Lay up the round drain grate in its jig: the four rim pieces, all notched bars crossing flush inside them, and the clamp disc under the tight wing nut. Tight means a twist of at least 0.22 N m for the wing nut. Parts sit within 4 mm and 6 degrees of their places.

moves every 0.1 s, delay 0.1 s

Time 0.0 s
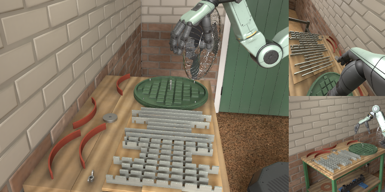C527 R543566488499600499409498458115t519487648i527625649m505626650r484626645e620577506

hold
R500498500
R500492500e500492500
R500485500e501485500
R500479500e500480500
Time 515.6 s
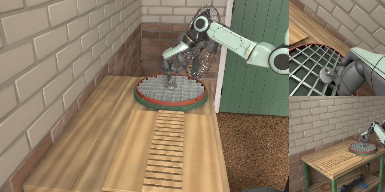C527 R528610526499600500401499516000t528553596i522562650m508552589r487548580e623572472

R505501497
R505501497
R505501497i499502500
hold
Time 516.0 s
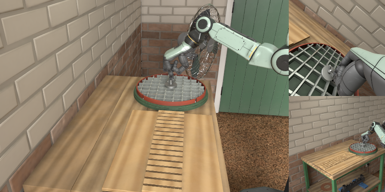C527 R530610525499600500401499516000t528553596i522561650m508552589r487548580e625572471

Ri500501500
hold
hold
hold
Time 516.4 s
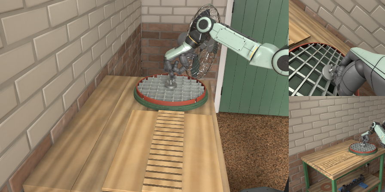C527 R531611525499600500401499516000t528553596i523560650m508552589r487548580e625572470

R501500498
R502499496
R503499494
R503500493
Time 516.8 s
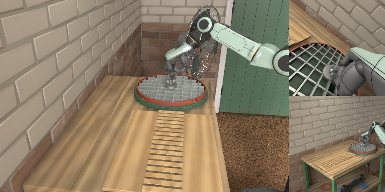C527 R531611524499600500401499516000t528553596i523560650m508552589r487548580e626572470

R502500493
R500499493
R499499493
R499499493
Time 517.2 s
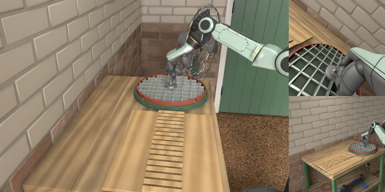C527 R532610521499600500401499516000t528553596i523559649m508552589r487548580e627573469

R499500493
R497500494i499504501
R496500494i499505501
R495500494
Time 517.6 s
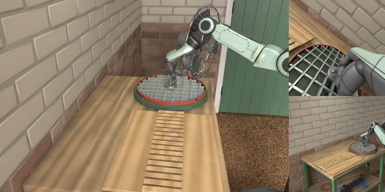C527 R532610519499600500401499516000t527553596i523558649m508552589r487548580e628573468

R494500495
R493500497i499506501
R493499497
R493499497i498507501
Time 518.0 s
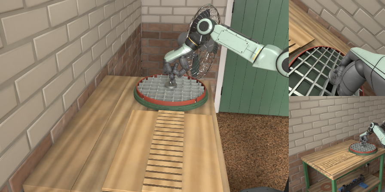C527 R529611517499600500401499516000t527553596i523558649m508552589r487548580e627573468

R493500498i498508502
R493500499
R493500500
R493500501i498508502
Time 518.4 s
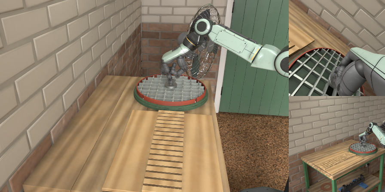C527 R527611516499600500401499515000t527553596i523559649m508552589r487548580e626573468

R494499502
R495499503
R495499504i499506501
R495499504
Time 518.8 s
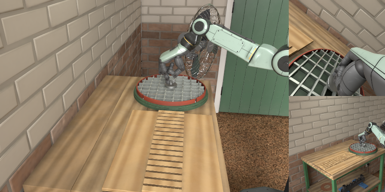C527 R525611517499600500401499516000t528553596i523561650m508552589r487548580e624572469

R496499505i499505501
R497500505
R497500506
R498499506
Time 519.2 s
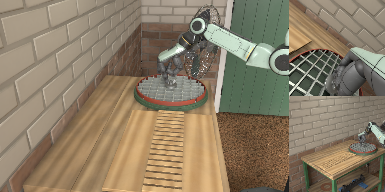C527 R523610519499600500401499515000t528553596i523560650m508552589r487548580e622572471

R499499506
R500500506
R500500506
R501500506
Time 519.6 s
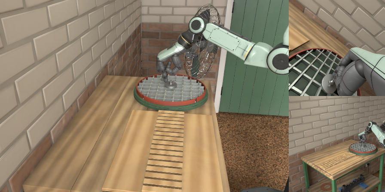C527 R523610522499600500401499516000t528553596i523560650m508552589r487548580e621571472

R502500505
R503500505
R503500506
R504500505
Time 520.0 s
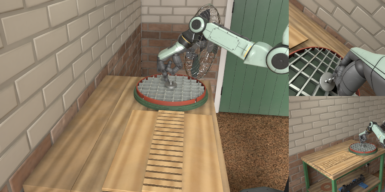C527 R523610524499600500401499515000t528553596i523561650m508552589r487548580e621571473

R505500503
R505500503
R505500502i499503500
R506500502
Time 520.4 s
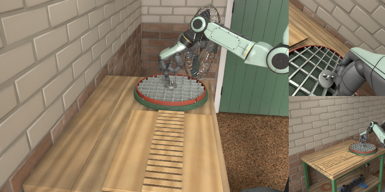C527 R525610525499600500401499516000t528553596i522562650m508552589r487548580e621571473

R506501501
R506501500
R506500500
R506500499
